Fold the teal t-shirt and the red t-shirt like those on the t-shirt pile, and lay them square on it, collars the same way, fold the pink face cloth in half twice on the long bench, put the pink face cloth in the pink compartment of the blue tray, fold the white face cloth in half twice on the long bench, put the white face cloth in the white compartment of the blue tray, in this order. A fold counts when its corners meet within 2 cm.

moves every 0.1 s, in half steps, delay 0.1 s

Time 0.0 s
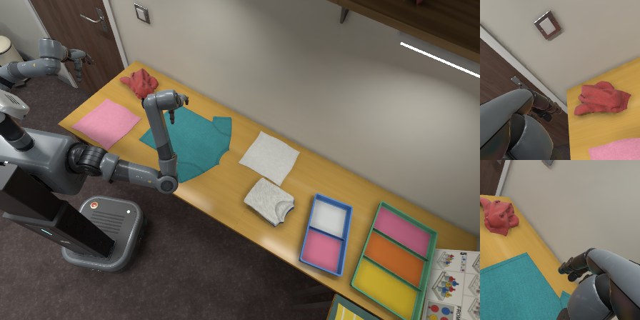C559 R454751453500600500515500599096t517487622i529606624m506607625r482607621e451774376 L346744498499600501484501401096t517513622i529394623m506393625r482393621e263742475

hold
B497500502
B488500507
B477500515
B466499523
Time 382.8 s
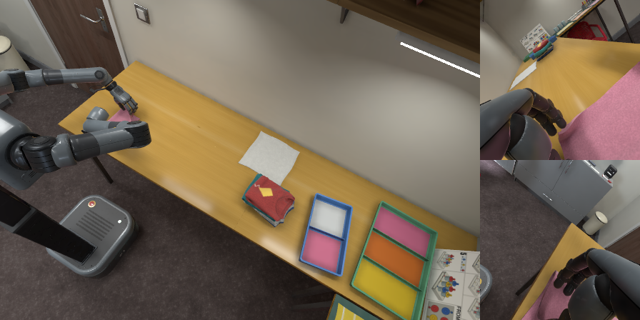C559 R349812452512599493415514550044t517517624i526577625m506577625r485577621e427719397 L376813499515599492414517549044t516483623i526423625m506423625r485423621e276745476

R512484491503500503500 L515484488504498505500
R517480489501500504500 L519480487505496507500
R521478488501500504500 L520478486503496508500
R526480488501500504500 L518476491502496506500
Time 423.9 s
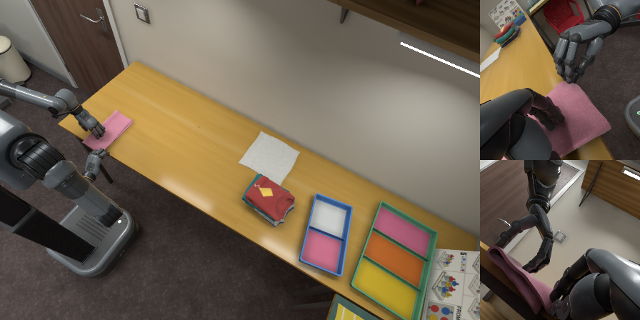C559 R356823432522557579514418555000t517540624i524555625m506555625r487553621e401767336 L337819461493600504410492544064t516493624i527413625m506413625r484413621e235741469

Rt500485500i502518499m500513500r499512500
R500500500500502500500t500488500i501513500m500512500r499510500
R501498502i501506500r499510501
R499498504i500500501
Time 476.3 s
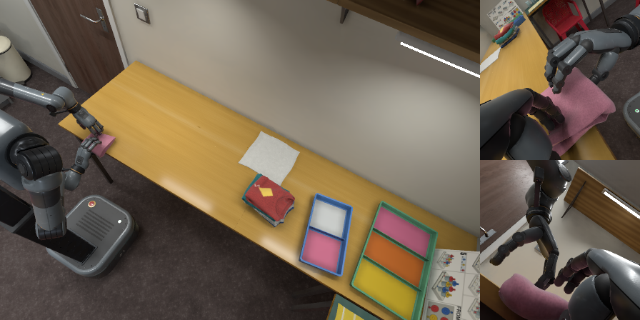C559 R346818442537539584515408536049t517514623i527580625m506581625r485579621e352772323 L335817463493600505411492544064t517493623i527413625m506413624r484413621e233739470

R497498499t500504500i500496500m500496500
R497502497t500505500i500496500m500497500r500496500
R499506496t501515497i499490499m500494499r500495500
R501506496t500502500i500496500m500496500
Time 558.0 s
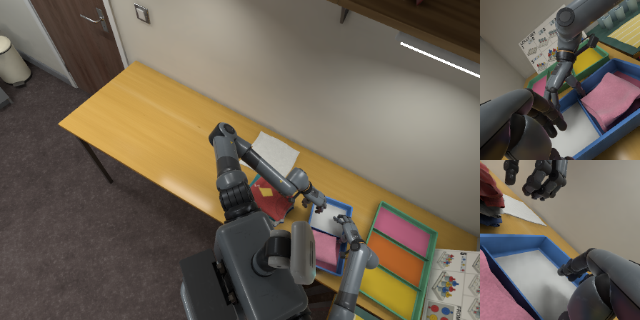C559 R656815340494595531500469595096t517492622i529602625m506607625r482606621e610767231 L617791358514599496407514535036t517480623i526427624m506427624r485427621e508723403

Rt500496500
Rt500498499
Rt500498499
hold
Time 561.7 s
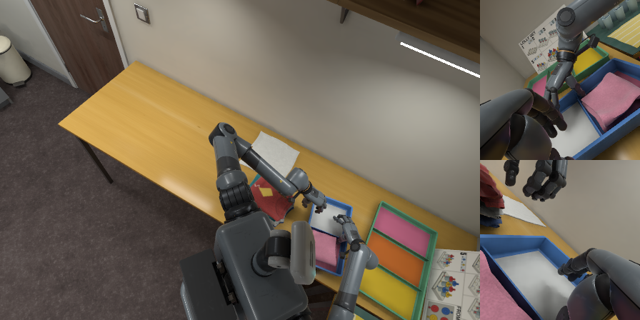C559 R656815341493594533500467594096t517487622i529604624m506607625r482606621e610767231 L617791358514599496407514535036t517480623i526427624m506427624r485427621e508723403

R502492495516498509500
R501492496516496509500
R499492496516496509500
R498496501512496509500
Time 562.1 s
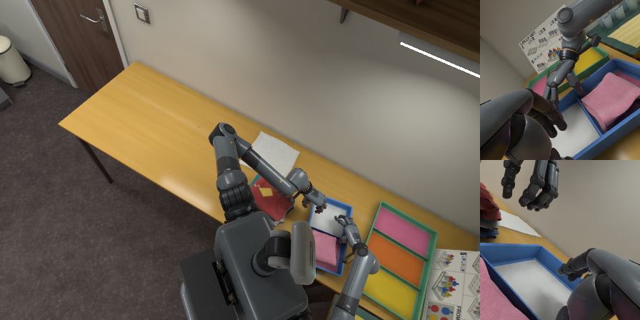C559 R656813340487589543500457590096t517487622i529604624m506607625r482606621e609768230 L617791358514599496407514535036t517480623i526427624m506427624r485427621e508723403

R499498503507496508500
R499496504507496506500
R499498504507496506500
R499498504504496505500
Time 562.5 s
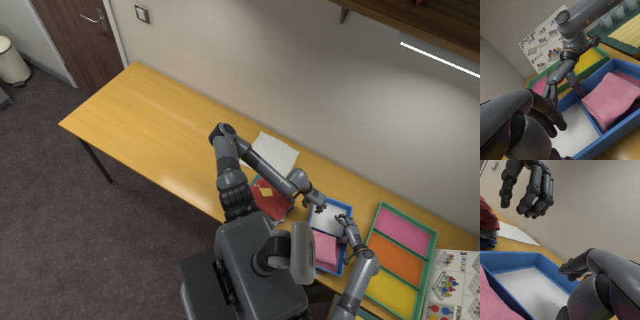C559 R655812341481586548500451587096t517486622i529604624m506607625r482606621e609768232 L617791358514599496407514535036t517480623i526427624m506427624r485427621e508723403

R499500504501498504500
hold
hold
Rt500501500
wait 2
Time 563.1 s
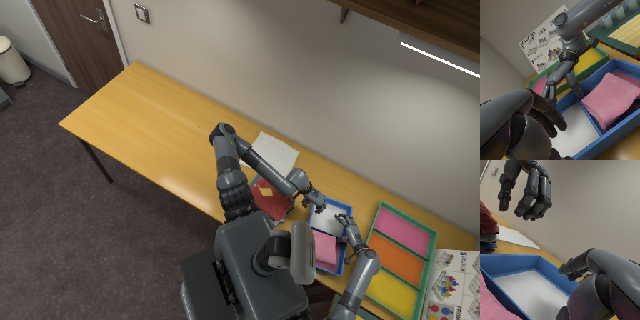C559 R655812342478585548500450587096t517487621i529604624m506607625r482606621e609767234 L617791358514599496407514535036t517480623i526427624m506427624r485427621e508723403

R498500501
R496500501501498502500
R497500503
R499500504501500502500
R501500502501500502500
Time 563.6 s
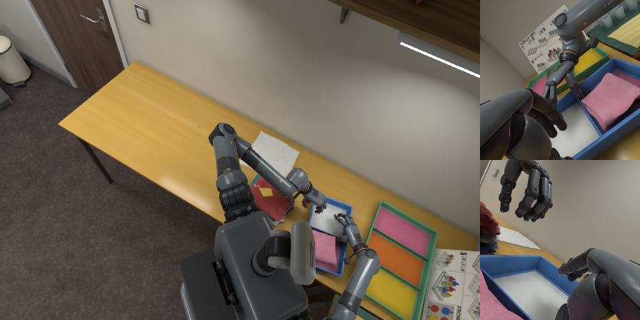C559 R655812342477584549500450587096t517487621i529604624m506607625r482606621e609767234 L617791358514599496407514535036t517480623i526427624m506427624r485427621e508723403

R500500500
hold
hold
R500496500
R502492499497500499500
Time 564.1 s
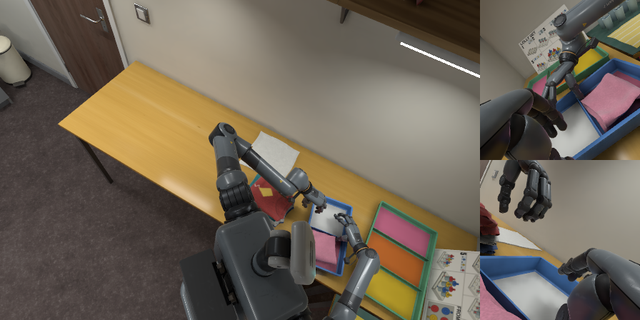C559 R655812342477584549500450587096t517487621i529604624m506607625r482606621e610767235 L617791358514599496407514535036t517480623i526427624m506427624r485427621e508723403

R504488499
R504484499497500499500
R502480499497502499500
R501478497495502498500t500502501i500499500m500497499r500498500
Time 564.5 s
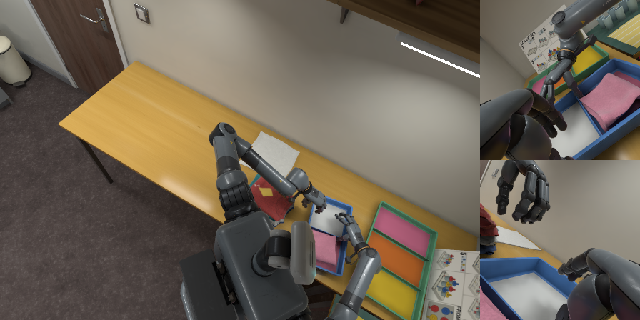C559 R655810342477585547500451587096t517487621i529604624m506607625r482606621e610766234 L617791358514599496407514535036t517480623i526427624m506427624r485427621e508723403

R501476496492500496500i500499500
R502476493492498495500t500505502i500499501m500498500r500496500
R500476494489496493500t500505501i500499499m500495500r500495500
R499478492486494492500t500509503i500498501m500497501r501494500
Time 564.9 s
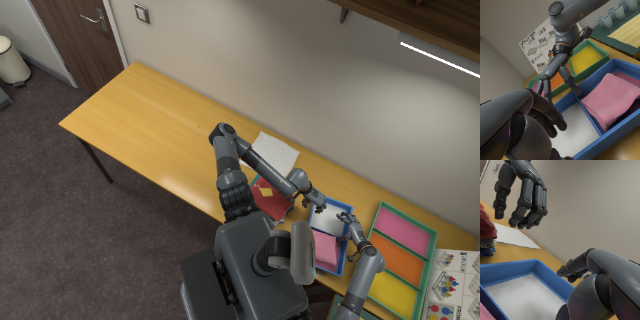C559 R656805341480588543499456590096t517490623i528600625m506604624r482604621e612765231 L617791358514599496407514535036t517480623i526427624m506427624r485427621e508723403

R500478494486492492500t499500500i500499500m500498500r500497500
R501482496488490491500t500504500i500496500m500495500r501494500
R506486498488488491500t500502499i500497499m500493499r501494500
R510492498488486491500t500505499i500496499m500494500r501494500
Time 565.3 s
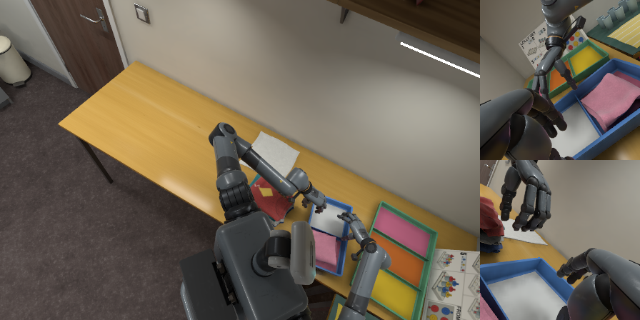C559 R656801339483593534491465593087t517495624i528598625m506600625r483598621e615762230 L617791358514599496407514535036t517480623i526427624m506427624r485427621e508723403

R516492498491482493500i500496499m500495500r501494500
R521492499491478493500t500504500i499495500m500495500r501494500
R526492501492474490500t500506500i499494500m500495500r500495500
R529494502492474490500t500506500i499493500m500495500r500495500
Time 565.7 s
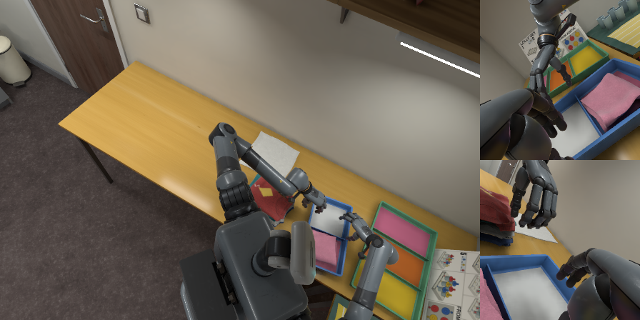C559 R659799339485596524477473593075t517501623i528592624m506592624r484589621e621757235 L617791358514599496407514535036t517480623i526427624m506427624r485427621e508723403

R530496502492474490500t500505500i499494500m500495500
R530496502492474490500t500505500i499494500m500495500r500496500
R528496500495474491500t500505500m500495500
R528496500495476491500t500505500i500496500m500495500r500497500
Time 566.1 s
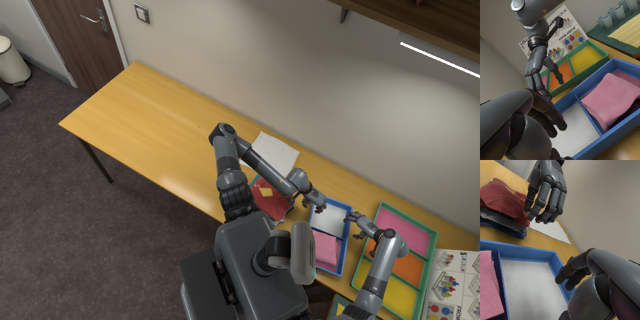C559 R666799339488598516457480588061t517507624i527584624m506586624r484584621e626748246 L617791358514599496407514535036t517480623i526427624m506427624r485427621e508723403

R524496502497478492500m500499500
R518496504497482492500t500513499i499492500m500497500r500498500
R513498502498488494500t500501500i500499500m500499500
R508498499499492496500t500509500i500495500m500495500
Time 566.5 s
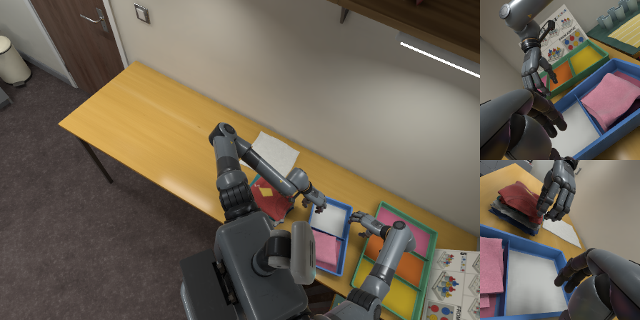C559 R671798339491599512442485580050t517514623i526579624m506582624r484581621e628739257 L617791358514599496407514535036t517480623i526427624m506427624r485427621e508723403

Rt500496500i500503500m500499500
hold
hold
R497500499501502502500t500497500i500502500m500501500
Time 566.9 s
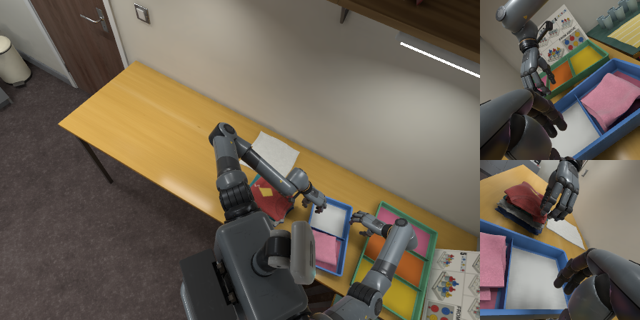C559 R672798339492599512439486578047t517516623i526578625m506580624r484581621e628736260 L617791358514599496407514535036t517480623i526427624m506426624r485427621e508723403

R493502498501506504500t500497500i500503500m500502500r500502500
R489502498502510506500m500502500
R482502496503514508500t500498500i500502500m500502500
R475502494505518509500t500496500i500503500m500504500r500503500
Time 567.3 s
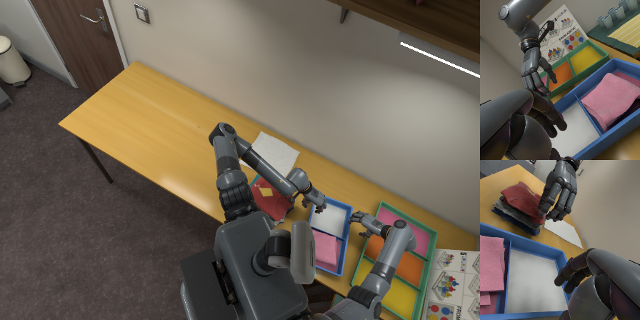C559 R671798339490599513443484580053t517512623i527581625m506581624r484582621e628739257 L617791358514599496407514535036t517480623i526427624m506427624r485427621e508723403

R471504491506522511500t500498500i500502500m500502500r500502500
R471502489507524512500t500494500i501505500m500505500r500505500
R471502489509524512500t500498500i500502500m500502500r500502500
R469504492510524511500t500493500i501506500m500507500r499506500
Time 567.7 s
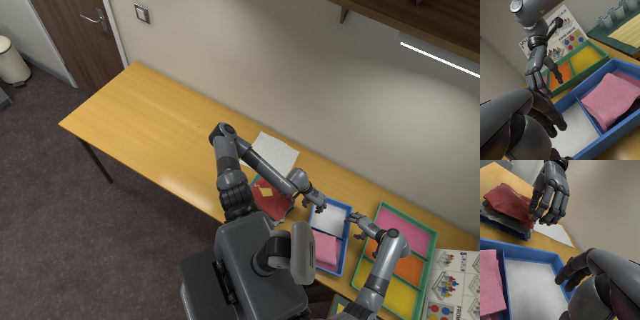C559 R665798338486597518457477587059t517509623i527585625m506585624r484585621e626749244 L617791358514599496407514535036t517480623i526427624m506427624r485427621e508723403

R469506492510524511500t500498500i500502500m500502500r500502500e474536446
R471506491510522509500t500494500i501506500m500506500r499506500
R474506493510522509500t500498500i500502500m500501500r500502500
R481506494509520507500t500493500i501507500m500506500r499507500
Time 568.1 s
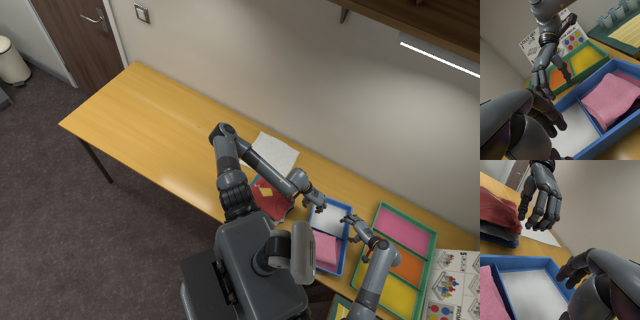C559 R658799336482594528475468592069t517504623i527590625m506590625r484590621e620757233 L617791358514599496407514535036t517480623i526427624m506427624r485427621e508723403

R486506497508516505500t500498500i500502500m500502500r500502500
R491510499507512506500t500494500i501506500m500507500r499506500
R496514499506512504500t500498500i500502500m500502500r500502500
R498516501506510504500t500493500i501507500m500507500r499507500
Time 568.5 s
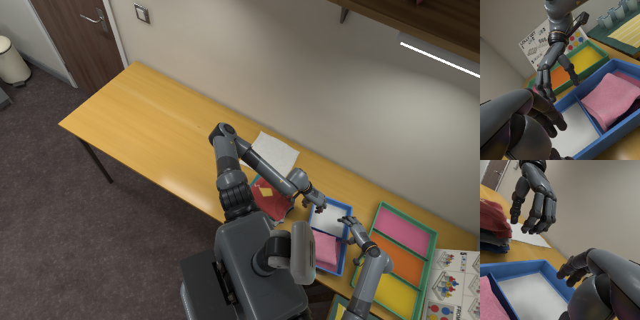C559 R655801335482592536489462592080t517498623i528595625m506595625r483595621e615762227 L617791358514599496407514535036t517480623i526427624m506427624r485427621e508723403

R498518501506510504500t500498500i500502500m500502500r500502500
R497520499505510502500t500494499i500505499m500507500r499507500
R497522499504508501500t500498500i500502500m500503500r500503500
R498520501504506501500t500494499i501506499m500506500r499506500
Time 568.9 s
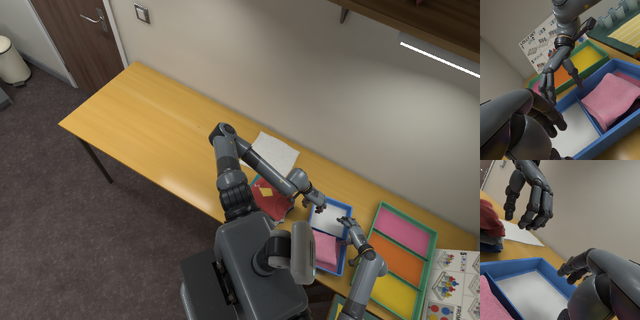C559 R655805336482590541497458591091t517493623i528600625m506601625r483601621e611765226 L617791358514599496407514535036t517480623i526427624m506427624r485427621e508723403

R499518503503504501500m500504500
R501516502
R500514500
R498514501
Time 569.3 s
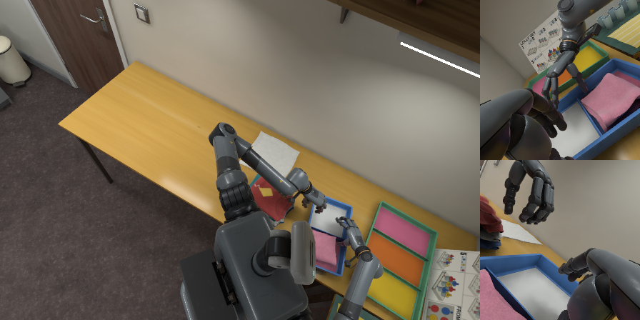C559 R654809336483589543500456590096t516488622i529605624m506607625r482607621e609767226 L617791358514599496407514535036t517480623i526427624m506427624r485427621e508723403

R498516501
R497516499
R499514498
R500508500
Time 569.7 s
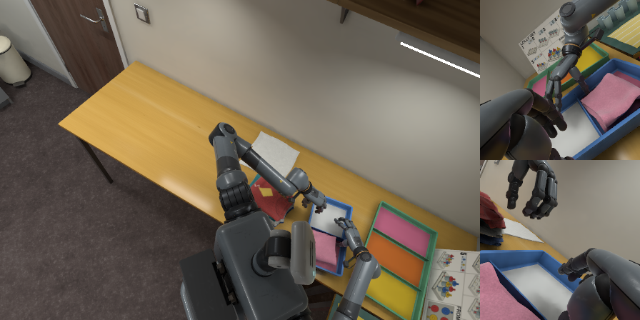C559 R654812336483589543500456590096t516488622i529605624m506607625r482607621e608767227 L617791358514599496407514535036t517480623i526427624m506427624r485427621e508723403

R500504500
hold
R500500500
R501500504
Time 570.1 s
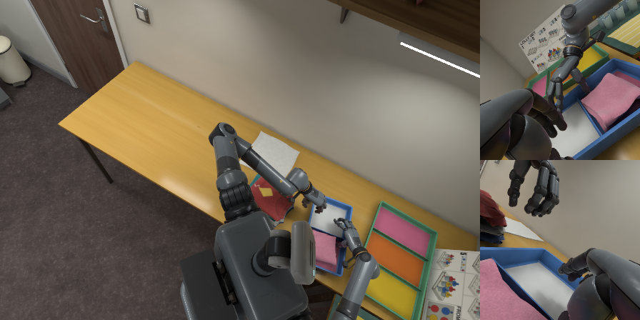C559 R654813336483589543500456590096t517488622i529605624m506607625r482607621e608768227 L617791358514599496407514535036t517480623i526427624m506427624r485427621e508723403

R502500506501500502500
R501498508
R501498508
R501498508503498501500
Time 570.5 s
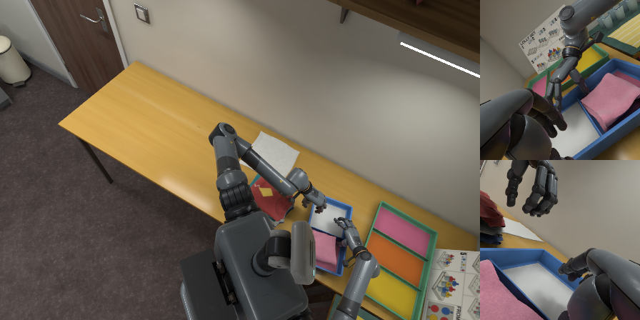C559 R654813337482588543500456590096t517487622i529605624m506607625r482607621e609767228 L617791358514599496407514535036t517480623i526427624m506427624r485427621e508723403

R503500508
R503500508501500502500
R502500506501500502500
R502500506
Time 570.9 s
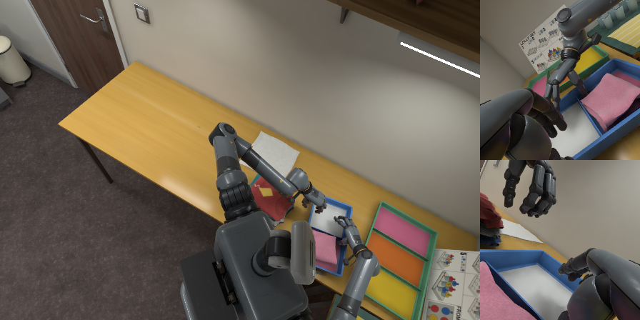C559 R655813339481588544500455589096t517487622i529605624m506607625r482607621e609767230 L617791358514599496407514535036t517480623i526427624m506427624r485427621e508723403

R504500505501500502500
R502500506
R502500506
Rt501500500
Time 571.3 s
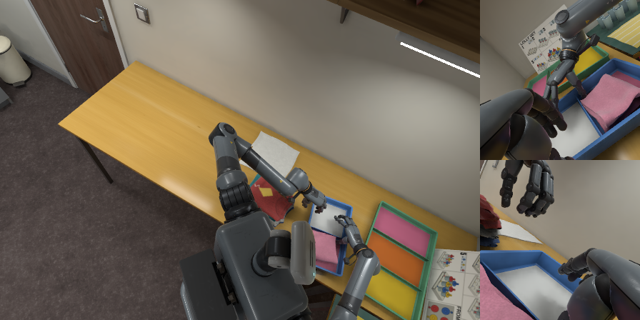C559 R655813340480587544500455589096t517487622i529605624m506607625r482607621e610767232 L617791358514599496407514535036t517480623i526427624m506427624r485427621e508723403

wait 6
Rt499501500
hold
Rt500502500
Rt500503500
Rt500504501
hold
Rt500498501
Rt500496500
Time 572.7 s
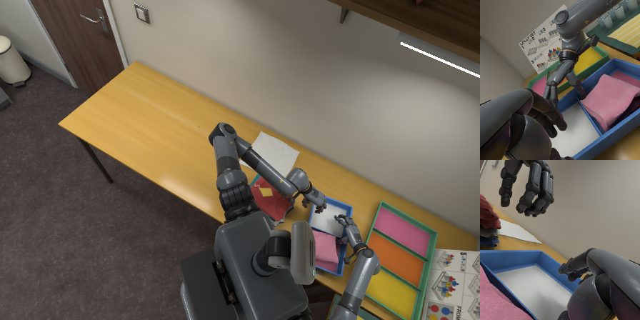C559 R655813340480587544500455589096t517491622i529605624m506607625r482607621e610766232 L617791358514599496407514535036t517480623i526427624m506427624r485427621e508723403

hold
hold
Rt500499500
hold
R498500501501498502500
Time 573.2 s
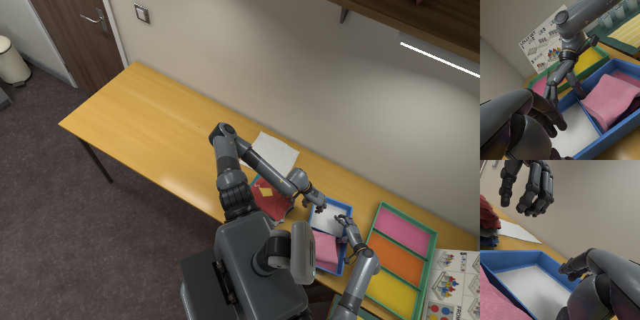C559 R655813340480587544500455589096t517488622i529605624m506607625r482607621e610766232 L617791358514599496407514535036t517480623i526427624m506427624r485427621e508723403

R499500503
R499502504501498504500
R499502504
R499500503499498503500
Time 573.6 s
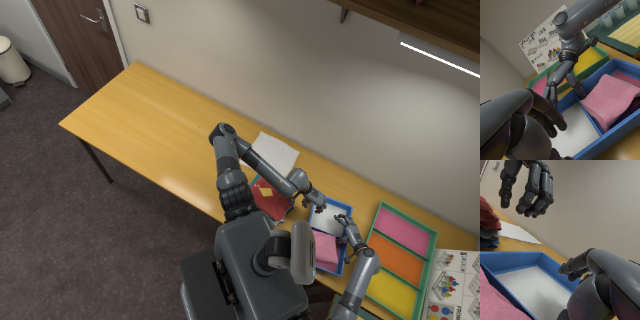C559 R655813341478587544500454589096t517487622i529605624m506607625r482607621e610766233 L617791358514599496407514535036t517480623i526427624m506427624r485427621e508723403

R497500503
hold
Rt499501500
hold
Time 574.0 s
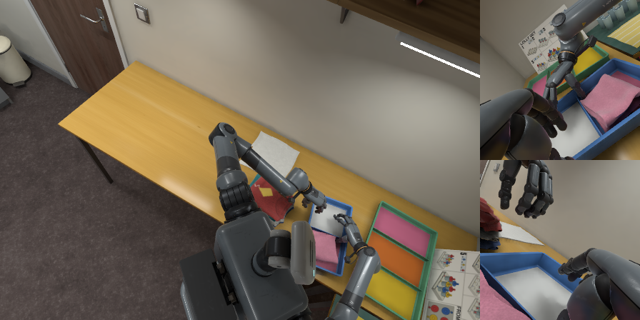C559 R655813341477587544500455589096t517487622i529605624m506607625r482607621e611766234 L617791358514599496407514535036t517480623i526427624m506427624r485427621e508723403

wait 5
R502494499
R502488499t500501500
R503482501
R503478501t501500501
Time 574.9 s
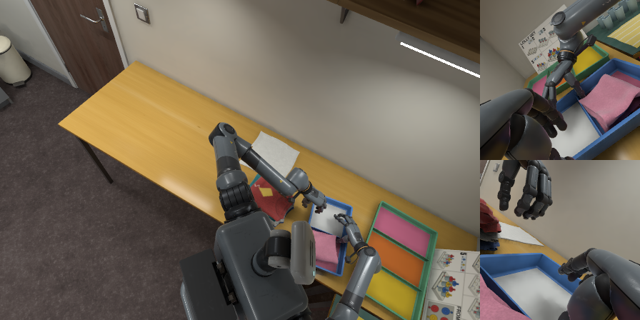C559 R655812341477587544500455589096t516488622i529605624m506607625r482607621e611766234 L617791358514599496407514535036t517480623i526427624m506427624r485427621e508723403

R503476501
R502476499499500498500t500499500
R500474500497498497500
R498472501494498496500
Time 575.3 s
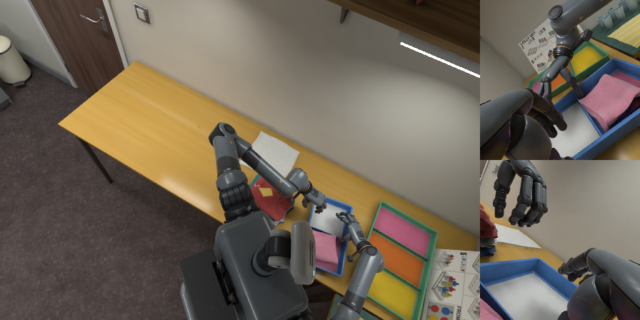C559 R656807342477587544500455589096t517487622i529605624m506607625r482607621e612765233 L617791358514599496407514535036t517480623i526427624m506427624r485427621e508723403

R498472501493498494500
R496476501493498492500
R496480501493496492500
R501484502493496494500t500501501i500501500m500499500r500499500
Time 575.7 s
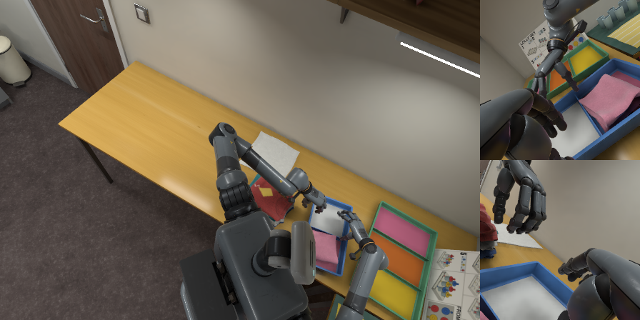C559 R655802342481590539496460591096t517487622i529605624m506607625r482607621e614763231 L617791358514599496407514535036t517480623i526427624m506427624r485427621e508723403

R505488502493492494500
R510494503491488493500t500504502i500497501m500496500r500496500
R515496501491484493500
R521496499490480491500i499495501m500498500
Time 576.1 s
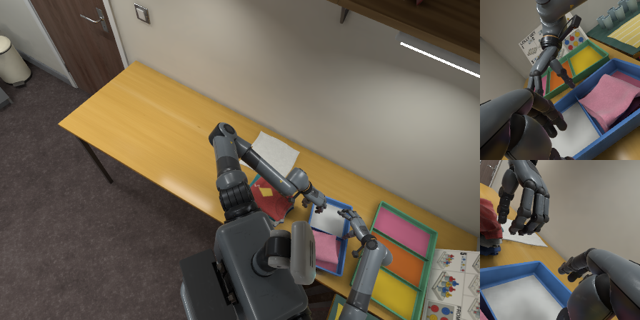C559 R656799342483593533489465593096t517488622i529605624m506605625r482605621e617761233 L617791358514599496407514535036t517480623i526427624m506427624r485427621e508723403

R526496497490476491500t500506501i500495500m500495500r500495500
R528498496490472489500i500496500
R530498495490472489500i500496500m500495500r500495500
R532496495491472488500t500504500i500495500m500494500r500495500
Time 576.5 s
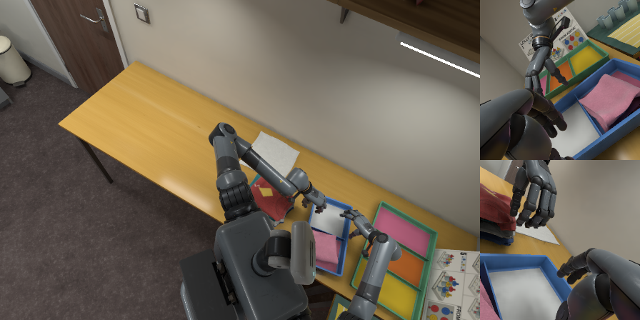C559 R662799341485596523470473592088t517494623i528598625m506600625r483599621e623753240 L617791358514599496407514535036t517480623i526427624m506427624r485427621e508723403

R532494495492472490500t500508500r500495500
R528494494492472490500t500504500i499494500m500494500r501493500
R526496495494476489500t500491499m500495500
R523498498497480491500i500496500m500495500r500495500
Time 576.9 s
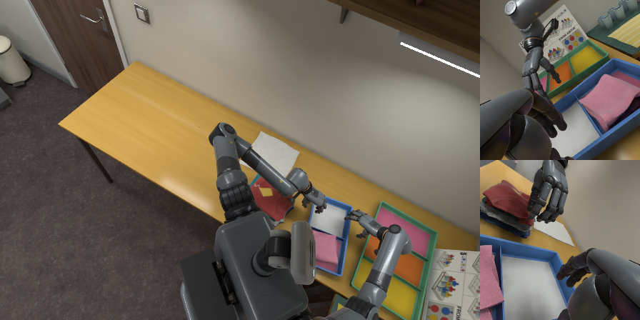C559 R668798340489598515450481585075t517502624i528592625m506593625r483593621e627743251 L617791358514599496407514535036t517480623i526427624m506427624r485427621e508723403

R515498499498484494500t500492499i500496500m500495500r500495500
R510498498497490497500i500496500m500495500
Rt500508502i500499500m500499500r500497500
Rt500522503i500493500m500497500
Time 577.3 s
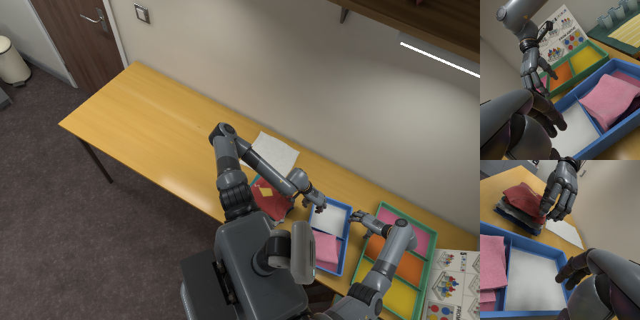C559 R672798339491599512439486578080t517491623i527586625m506587625r484587621e628736261 L617791358514599496407514535036t517480623i526427624m506427624r485427621e508723403

Rt500505500i500499500m500499500
Rt500504499
Rt500502498
Rt500502500i500498500m500499500
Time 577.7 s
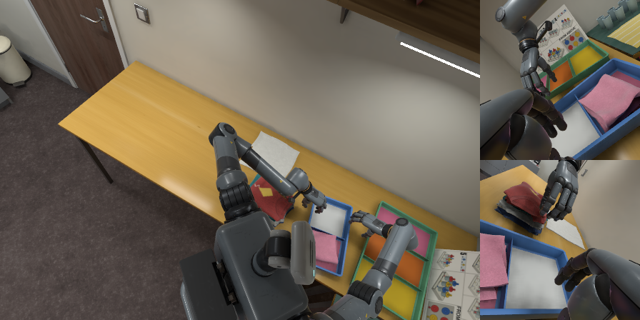C559 R672798339492599511439486578066t517502624i527584625m506585625r484585621e628735261 L617791358514599496407514535036t517480623i526427624m506427624r485427621e508723403

Rt500515500i499490499m500494499
Rt500501500i500501500m500500499
Rt500501499m500502500 L501500496501504502500
L505502490501508502500i500499500r500499500
